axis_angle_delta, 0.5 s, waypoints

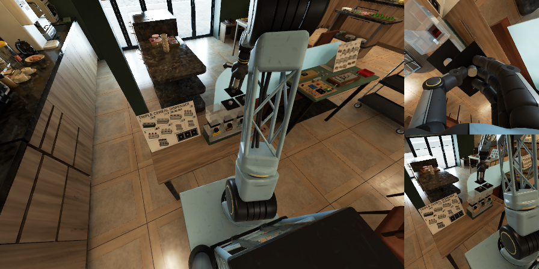R 693 -256 403, 11 1 -99, 81 -57 9, 18, tips 0 -20 176, 30 11 176, 0 22 179, -30 12 176. Base. Camera 11 181 937, 57 -18 -80, -30 -96 0

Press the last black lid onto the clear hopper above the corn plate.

position: -7.2 9.3 -0.5; rotation: -0.41 0.47 -0.78 1.4; gripper: 0.3; thumb: 0.0 0.7 -0.2; index: 0.0 0.1 0.0; middle: 0.0 -1.4 -0.5; ring: 0.0 0.1 0.0
base: 0.0 0.0 0.0
